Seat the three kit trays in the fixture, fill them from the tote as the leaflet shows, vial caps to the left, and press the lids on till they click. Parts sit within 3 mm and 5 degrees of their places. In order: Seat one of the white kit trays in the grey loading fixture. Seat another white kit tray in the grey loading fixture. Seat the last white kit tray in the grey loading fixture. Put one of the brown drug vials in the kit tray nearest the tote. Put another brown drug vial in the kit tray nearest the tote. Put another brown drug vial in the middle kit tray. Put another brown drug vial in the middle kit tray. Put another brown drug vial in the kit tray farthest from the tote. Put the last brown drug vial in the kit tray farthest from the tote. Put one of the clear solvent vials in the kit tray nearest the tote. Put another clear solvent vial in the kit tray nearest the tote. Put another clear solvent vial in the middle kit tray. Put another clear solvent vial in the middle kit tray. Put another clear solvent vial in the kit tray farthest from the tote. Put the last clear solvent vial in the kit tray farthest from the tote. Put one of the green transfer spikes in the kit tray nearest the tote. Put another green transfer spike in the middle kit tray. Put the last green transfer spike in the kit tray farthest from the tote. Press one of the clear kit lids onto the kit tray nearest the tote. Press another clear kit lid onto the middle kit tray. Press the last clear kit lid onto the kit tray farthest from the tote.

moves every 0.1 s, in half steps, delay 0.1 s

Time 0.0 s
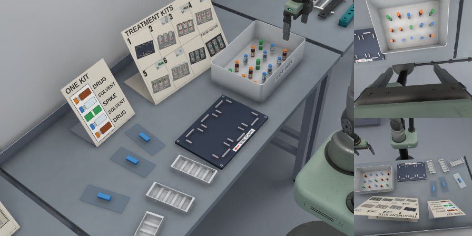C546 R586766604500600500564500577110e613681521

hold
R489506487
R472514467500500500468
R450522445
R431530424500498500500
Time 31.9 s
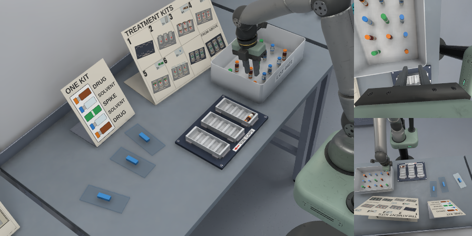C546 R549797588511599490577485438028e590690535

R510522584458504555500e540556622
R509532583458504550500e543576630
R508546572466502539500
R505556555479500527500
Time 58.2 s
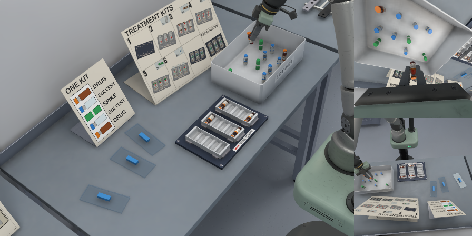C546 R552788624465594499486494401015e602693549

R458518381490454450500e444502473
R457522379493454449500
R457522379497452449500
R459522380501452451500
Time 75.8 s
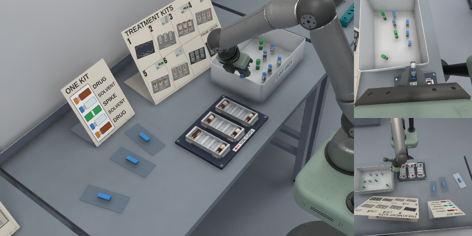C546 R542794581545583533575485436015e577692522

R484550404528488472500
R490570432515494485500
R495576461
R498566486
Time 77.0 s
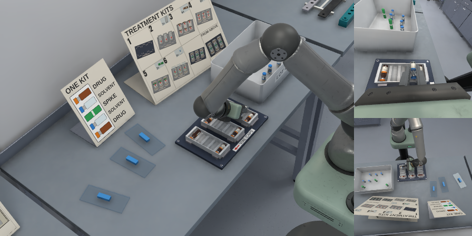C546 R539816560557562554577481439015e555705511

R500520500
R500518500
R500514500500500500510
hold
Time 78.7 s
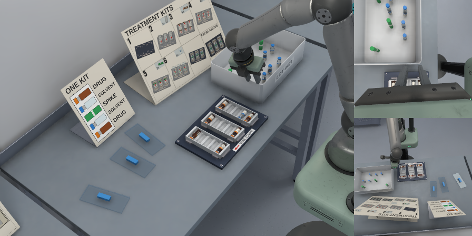C546 R551798581526595517583487446028e588687523

R546500585447494542500
R546508585446494539500
R543512583446494539500e529554630
R543520583446492539500
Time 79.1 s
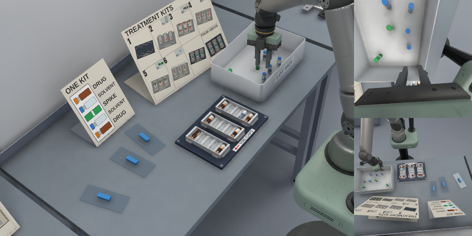C546 R561799599496597477588493453028e596690541

R545528582448492536500
R538544569459492526500
R529554553473494517500
R517552529486498509500
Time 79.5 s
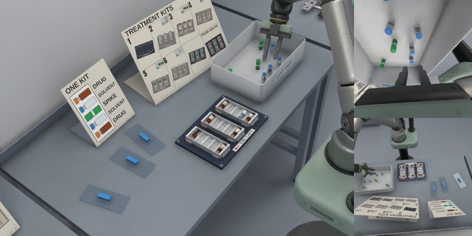C546 R569806616476581446591500460028e603709570

R509542514495500502500
R503522504
hold
R501502498
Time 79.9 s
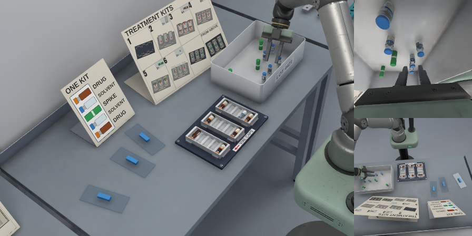C546 R571813619475577442592500460028e604719579

hold
R500502500
R500512500
R498526499
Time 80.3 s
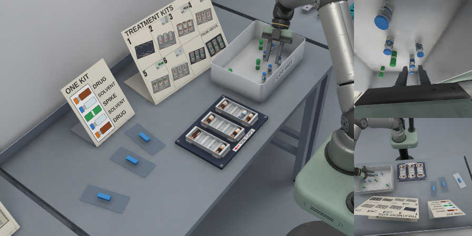C546 R571814619475578442592500460028e604719579

R498532499
R500532500
R500524500
R500514500
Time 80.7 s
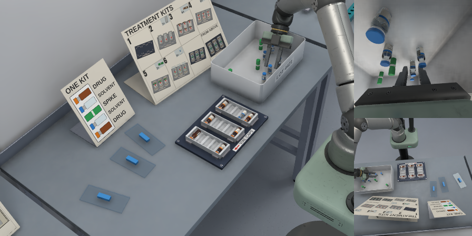C546 R571820619475577442592500460028e603722581

hold
hold
R500500500500500500483
hold
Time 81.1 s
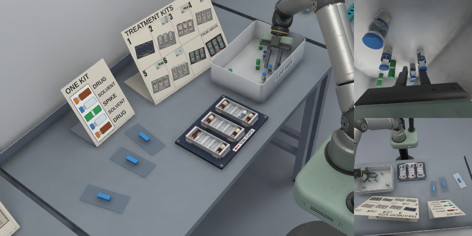C546 R571821619475578442592500460028e603723581

hold
hold
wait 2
R499474497
R497446494503500499500
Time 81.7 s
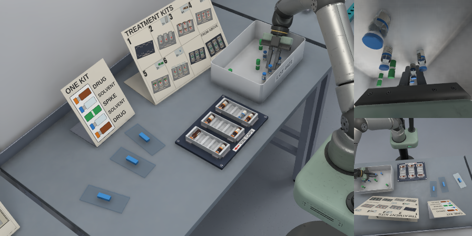C546 R571821619475577442592500460015e603723581

R481424476513502496500
R463418458527504491500
R453428444541508485500
R449444438552510482500
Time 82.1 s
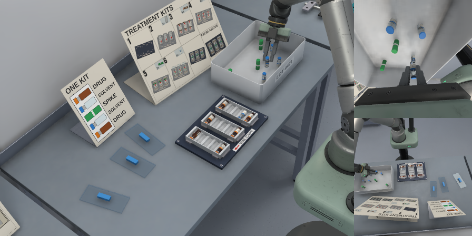C546 R565805612477586455591502458015e602708569

R446458434556512479500
R445466433557512478500
R445472433556514475500
R445476433556516475500
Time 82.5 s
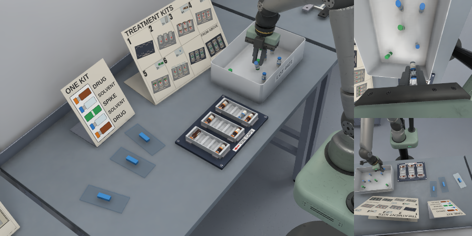C546 R554796597490599497587507451015e598689538

R444482435553514476500
R444490435550514477500
R444504435551518475500
R444516435554520474500
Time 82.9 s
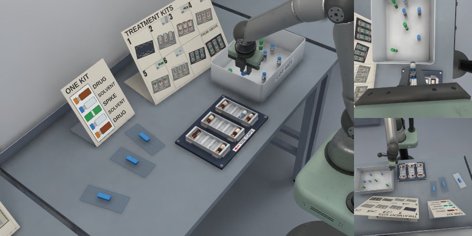C546 R542793583510593535583512445015e595684519

R445536440553518471500
R452556446551518472500e364564470
R466570462540514480500
R482572479524510488500
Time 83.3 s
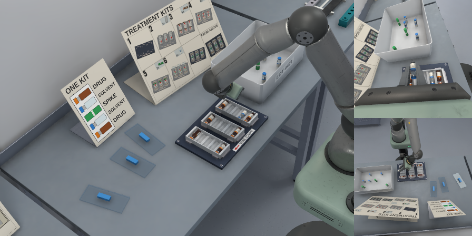C546 R531803570534569564578517440015e571693511

R494560490512506495500
R498544495
R499524497500500500500
R500508500
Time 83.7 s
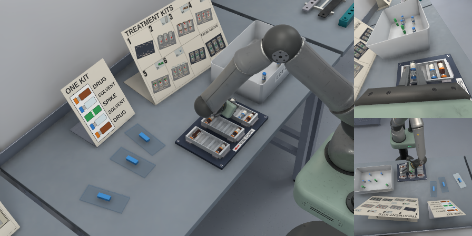C546 R529814568539562568577519439015e556704508

hold
hold
R500506500
R500512500
R500518500
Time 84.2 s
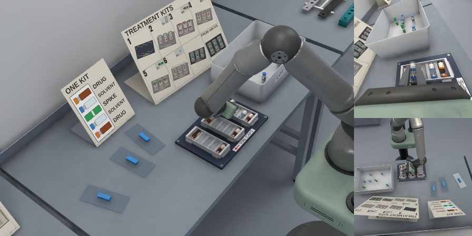C546 R529815568539562568577519439015e555705508

R502522501
R502518501
R500512500500500500510
R498506499
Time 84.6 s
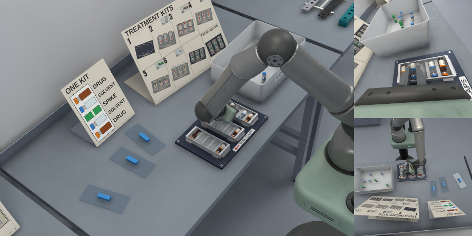C546 R529819568539562568577519439015e552707508

hold
hold
hold
hold
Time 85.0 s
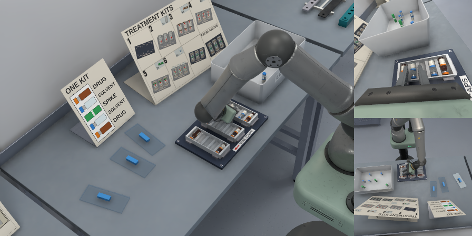C546 R529820568539562568577519439025e552708508

hold
hold
hold
hold
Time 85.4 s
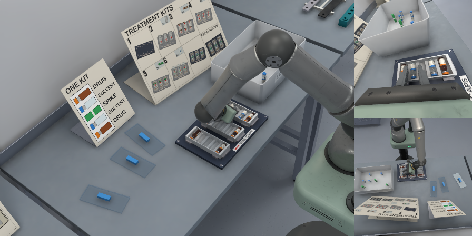C546 R529820568539562568577519439025e552708508

hold
hold
hold
hold
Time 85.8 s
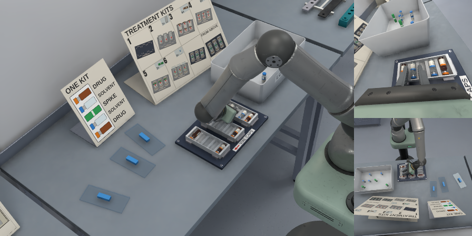C546 R529820568539562568577519439025e552708508

hold
hold
hold
hold
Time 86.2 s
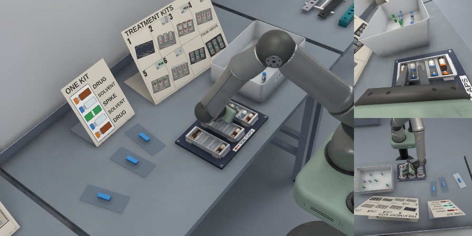C546 R529820568539562568577519439025e552708508

hold
hold
hold
hold
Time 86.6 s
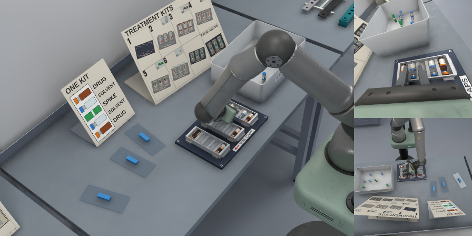C546 R529820568539562568577519439025e552708508

hold
hold
hold
hold
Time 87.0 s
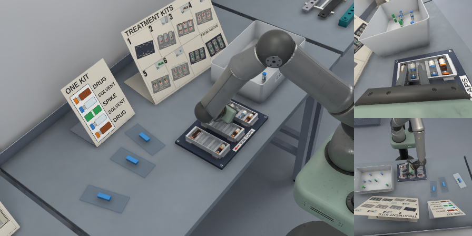C546 R529820568539562568577519439025e552708508

hold
hold
hold
hold
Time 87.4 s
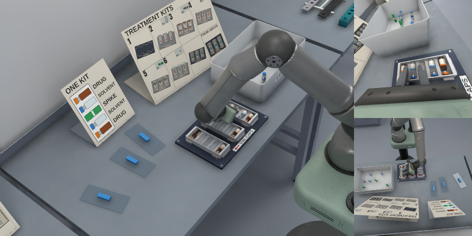C546 R529820568539562568577519439025e552708508

R502472501
R506442505494496503503
R518424518477488513500
R528424533459482522500
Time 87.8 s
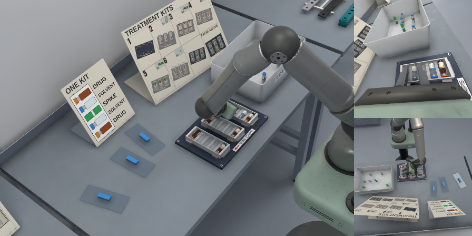C546 R529814568537564567577519439025e557703509

R538438544448480527500
R540456548445478528500
R542472549449480525500
R540482548450482523500
